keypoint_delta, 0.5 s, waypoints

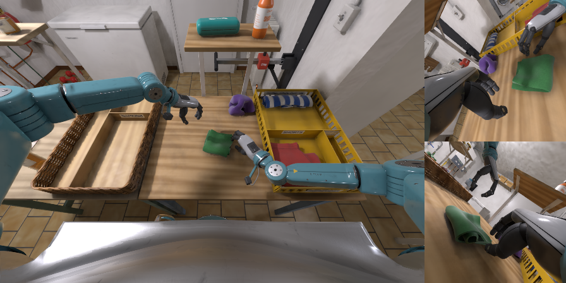R 105 538 336, -29 78 55, -37 -62 69, 23, tips 15 29 124, 21 66 125, 4 68 125. L -87 463 412, 0 100 0, -82 0 -58, 39, tips 15 -20 124, 21 -74 125, 4 -74 125. Base. Head 0 57. Camera 581, 0 84 54, 100 0 0

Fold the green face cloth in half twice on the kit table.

R493502502504503497500497503t500498500i500501500m500500500 L501500500504500502497500497t500500500i500500500m500501500 B500500500
